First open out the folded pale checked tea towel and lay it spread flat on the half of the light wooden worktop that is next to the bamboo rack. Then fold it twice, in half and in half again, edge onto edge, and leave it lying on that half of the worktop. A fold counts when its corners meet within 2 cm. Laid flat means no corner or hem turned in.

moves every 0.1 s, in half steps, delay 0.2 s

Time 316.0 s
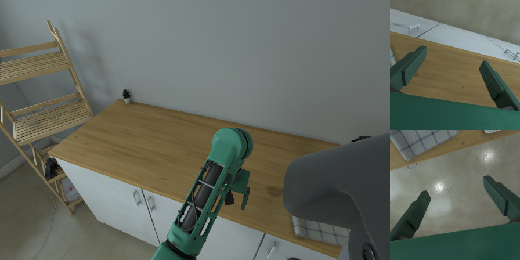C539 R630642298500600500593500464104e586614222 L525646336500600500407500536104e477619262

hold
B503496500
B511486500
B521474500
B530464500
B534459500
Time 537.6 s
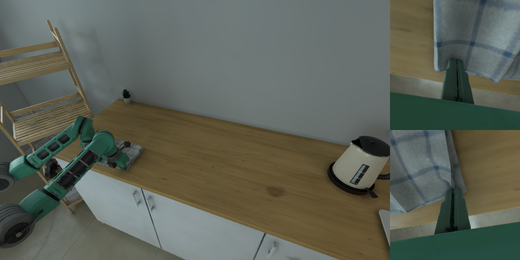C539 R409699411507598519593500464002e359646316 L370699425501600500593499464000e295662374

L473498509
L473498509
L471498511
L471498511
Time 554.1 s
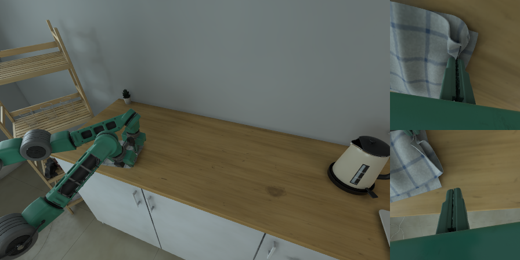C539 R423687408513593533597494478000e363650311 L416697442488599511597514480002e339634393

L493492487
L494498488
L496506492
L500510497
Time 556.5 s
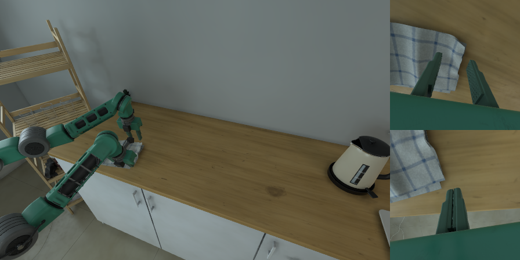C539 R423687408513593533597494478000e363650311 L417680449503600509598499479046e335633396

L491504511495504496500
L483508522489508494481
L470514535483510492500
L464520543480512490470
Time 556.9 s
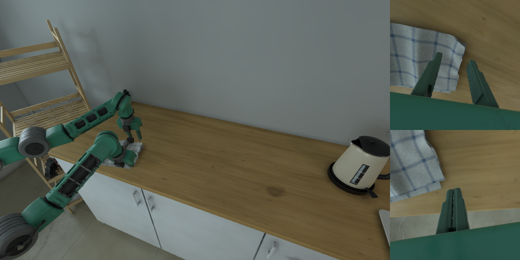C539 R423687408513593533597494478000e364650311 L416680451505600507597496478046e334634398

L459528546477514487500
L455536544474516487480
L459540539479514488500
L465538531485510490491
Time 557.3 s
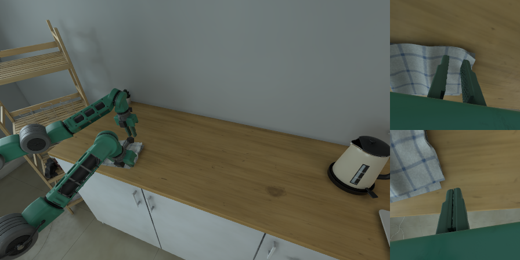C539 R423687408513593533597494478000e363650311 L409685460513599491594485470013e328635407

L474530520489506494500
L482522514491504495500
L491510508
hold
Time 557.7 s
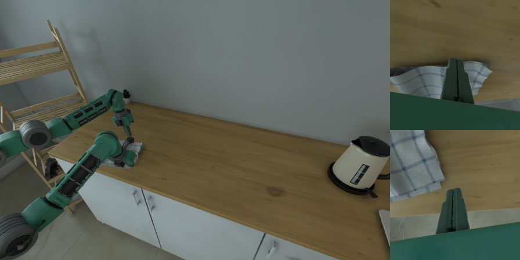C539 R423687408513593533597494478000e363650311 L402693466517596479591476466000e325635412

hold
hold
hold
R496500505 L505492497505498504510
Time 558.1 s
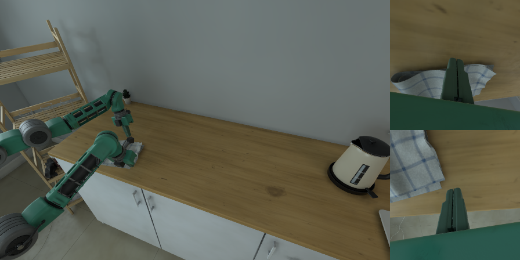C539 R423687408513593533597494478000e363650311 L401693466518596477591475466000e324635412

R494502511497502500500 L512484491509494507500
R491504518496502502500 L521472486515490510500
R490504523496504502500 L525466484520486510516
R489508524498504503500 L533470475520486513500
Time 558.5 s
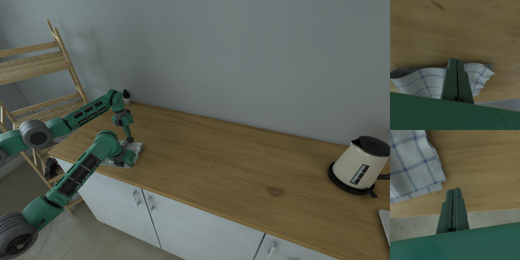C539 R422687409513594532597494477000e363648313 L403691465515597483592480467002e326635409

R489510524498504503500 L537480468520486513506
R490514525498504503500 L545492462517488511500
R490514525 L546502460515488510500
R492518524497502500500 L540510465512492507500
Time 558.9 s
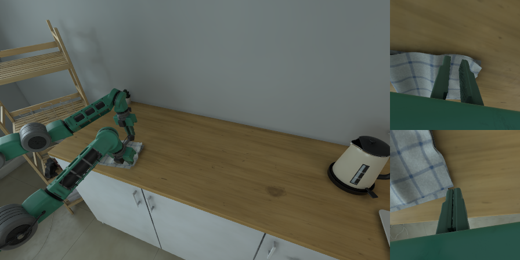C539 R420689415511595529597496475000e364641317 L410685460508600498596492475020e331634403

R492518519497502500500 L532516472509494505500
R496512515 L517522485505496504500
R497512508 L507524495502498501503
R498508506 L503524500
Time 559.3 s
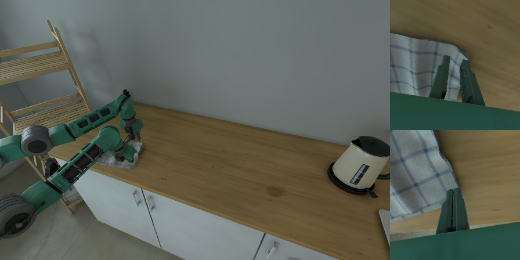C539 R418692419511596527596496473000e364635320 L418688453503600507598498480020e336634398

R498508503 L506518502
R500504503 L509516502
R502504501 L509518502
R500504500 L504518501
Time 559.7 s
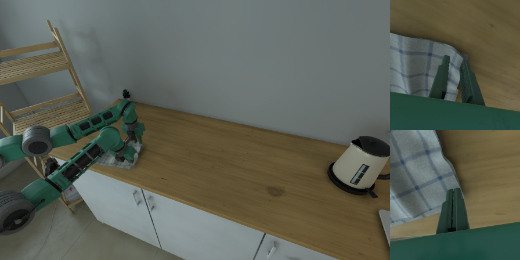C539 R418694420511596527596496473000e364634321 L419692453503600507598499481023e337634399

R498508499 L502516501
R500508500 L499514502
R500508500 L499512502
R500506500 L499512502500500500497
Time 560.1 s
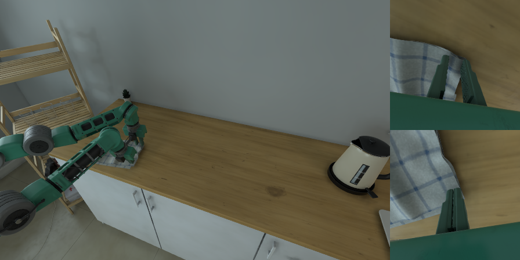C539 R418695420511595528596496473000e364634321 L419696453503600507598499481023e337634399

R500506500 L500512500
R500508500
R500508500 L498508499500500500496
R498506499
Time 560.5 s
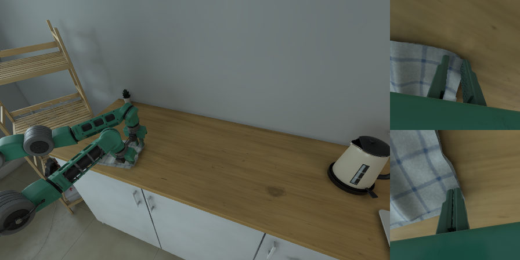C539 R418697420511596527596496473000e364634321 L420697453503600507598499481022e337634399

R497504498
R495504493
R490504490
R489504489
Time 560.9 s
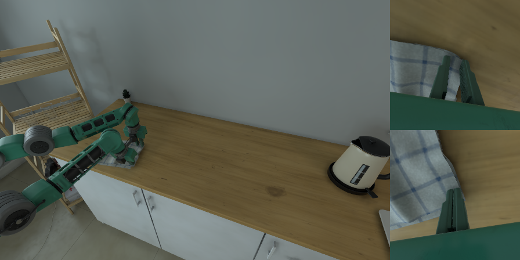C539 R418698420511595528596496473000e363636320 L420697453503600507598498481019e337634399

R487504487
R489504489
R489504491
R492504494
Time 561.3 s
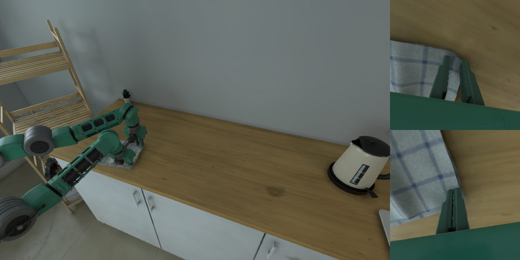C539 R416698418511595528596496473000e362642318 L420697453503600507598498481019e337634399

hold
hold
hold
L497498498
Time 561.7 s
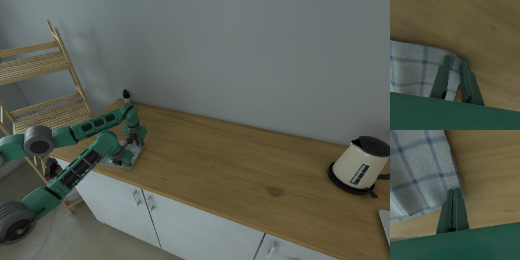C539 R415698418511595528596496473000e361643317 L420697453503600507598498481019e337634399

L496490499
Re500502500 L494476501e499486502
L492462504e496486502
L475460513499500502503
L457470520
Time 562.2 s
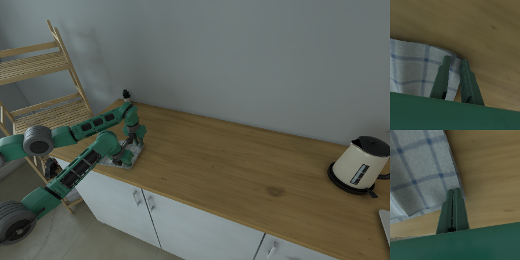C539 R414698417511595528596496473000e361643317 L419694453503600507598499481019e337633399

L454480520
L462484516497500500500
L473486512
L480490510
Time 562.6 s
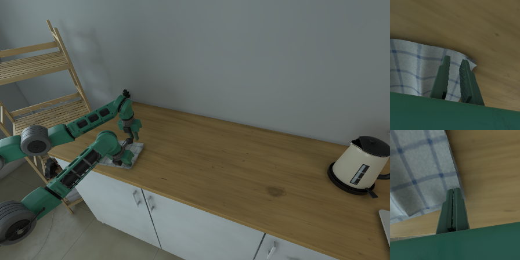C539 R414698417511595528596496473000e361643317 L412688457502600506598499481019e333635400

L489496504
hold
L498500499499500502500
hold
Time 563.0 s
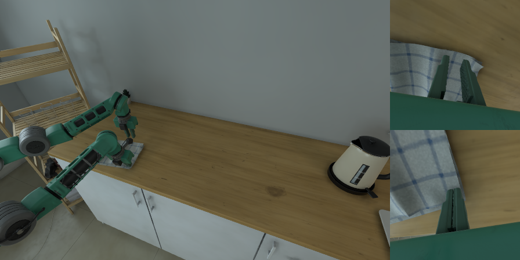C539 R414698417511595528596496473000e361643318 L408686459502600505598499481022e330636401

hold
L505512494500502500493
L511522489499502502485
L518532481499504502500
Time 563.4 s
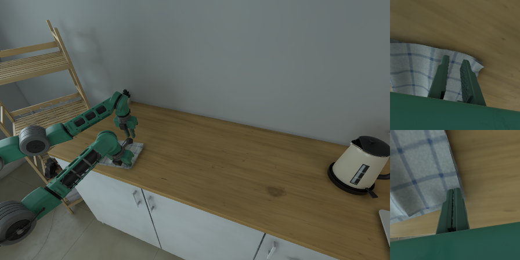C539 R414698417511595528596496473000e361643317 L408686459502600505598499481022e331636401

L519536479499504502478
L515540481
L509536489500502500500
L505526497
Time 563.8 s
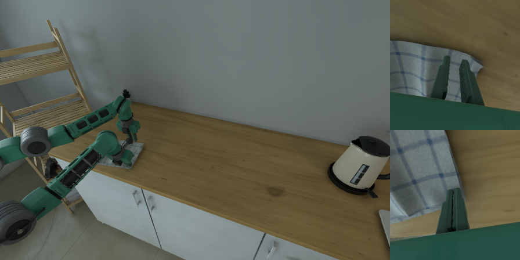C539 R414698417511595528596496473000e361643318 L411693455500600504598500478011e333637399

L501520498
L500510500
hold
L494502501
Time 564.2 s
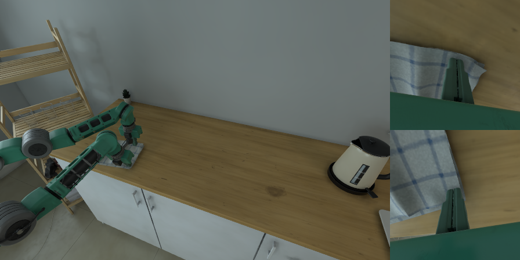C539 R414698417511595528596496473000e361643318 L412698454501600504597500477000e333638399

L490502500
L487502500
L484502500
L483502502
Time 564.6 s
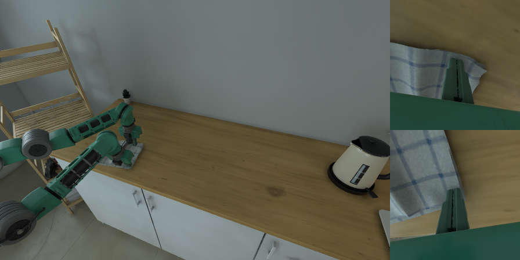C539 R414698417511595528596496473000e361643318 L411698454501600504597500478000e332640399

L482502501
L482502501
L483500502
L483502502499500502500
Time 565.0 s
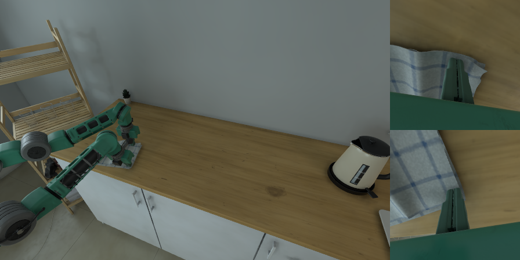C539 R414698417511595528596496473000e361643318 L408698454501600504597500477000e329643398

L483502502
L486502502
L487502500
hold
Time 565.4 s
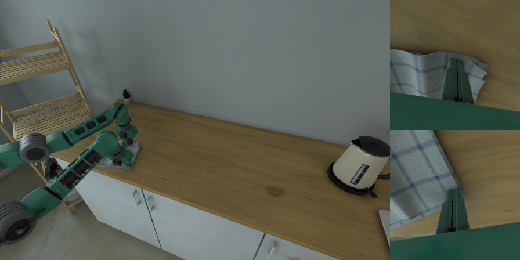C539 R414698417511595528596496473000e361643318 L404698455501600503597500477000e327644398

hold
hold
L501482498
L502464497500504500510
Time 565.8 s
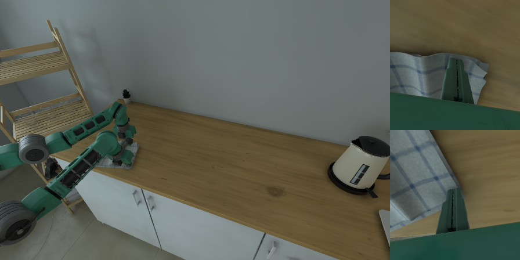C539 R414698417511595528596496473000e361643318 L403698455501600503597500477000e327645398

L510458497500524500509
L513470493502546501518
L519476489503558502500
L520482488502564504525
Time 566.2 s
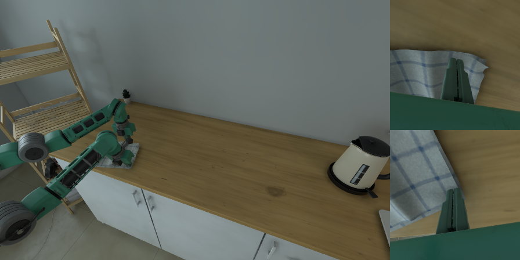C539 R414698417511595528596496473000e361643317 L404692455501600503594500466000e328641398

L519486492502566504500
L517490495502566504523
Re500502500 L513496493502564504500e507478498
L513498493500564503512e507480498
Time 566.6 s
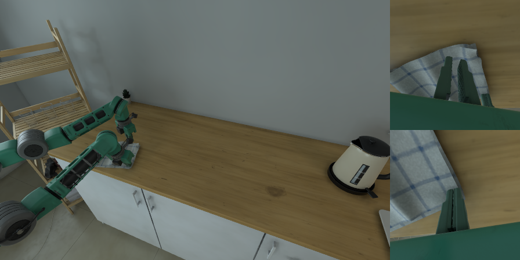C539 R414698417511595528596496473000e361643318 L409688453500600505568504427021e331636397

Re500500500 L512498494500566503500e504482498
L511498496500564503506e506488499
L511500496500556503500e506494499
L511500496502546501500
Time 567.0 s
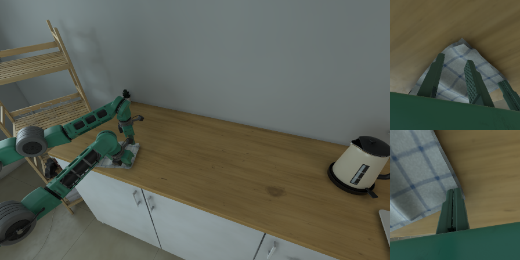C539 R414698417511595528596496473000e361644318 L411688451500600506527505404039e332632397

L507500498502534501500
Re500498500 L502500497499522502500e503508500
L501500498499512502500
L502500501500504500503
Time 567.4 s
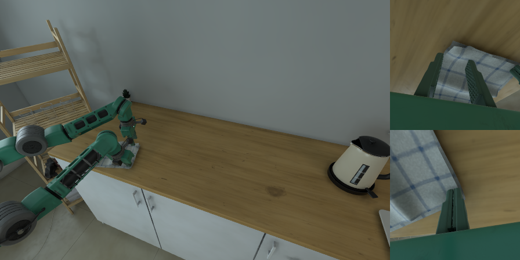C539 R414698417511595528596496473000e361644318 L413688451501600506496506400042e333632397

L500500500
hold
hold
hold
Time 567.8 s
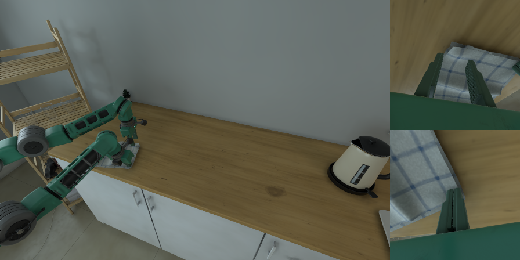C539 R414698417511595528596496473000e361643318 L413688451501600506493506400042e333633397

hold
hold
hold
hold
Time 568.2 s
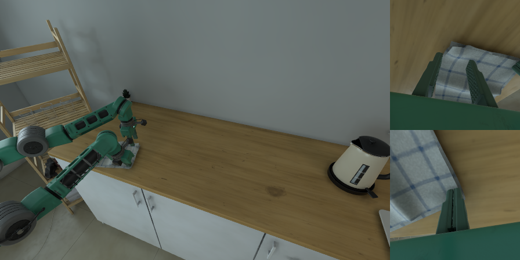C539 R414698417511595528596496473000e361643318 L413688451501600506493506400045e333633397

L504506495497506500500
L506512492492512501500
L509516489489516501500
Re501500498 L509520489486518502500e515488514
Re498500499 L507530491489516501500e511502511
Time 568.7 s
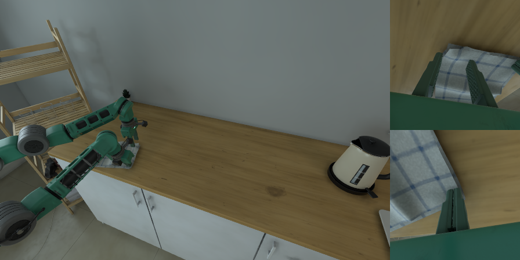C539 R414698417511595528596496473000e361644318 L414690449500600501486501401045e335631398

L504534495
L500530497497502500500
L498520499
hold
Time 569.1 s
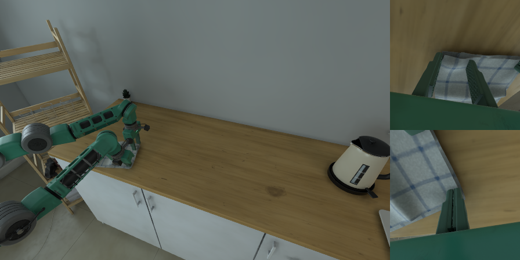C539 R414698417511595528596496473000e361643317 L415695448499600496479496402045e336631400

L500506500
hold
L498504499
hold
hold
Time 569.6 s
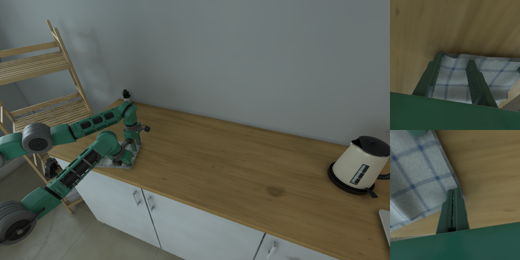C539 R414698417511595528596496473000e361643317 L416696448499600495479495402045e337631400

hold
L498506499497500500506
L498506496
L497504495500500500510
hold
L498504493502500501514
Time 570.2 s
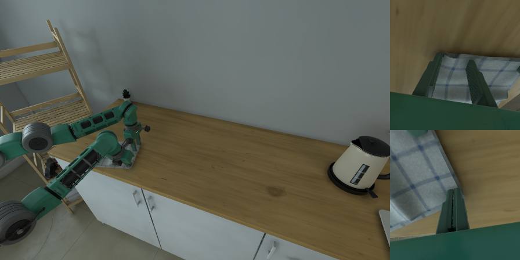C539 R414698418511595528596496473000e361643317 L416696448499600494479494402044e337631400

L498502493
L498504493500500500511
L497504495
L497504495
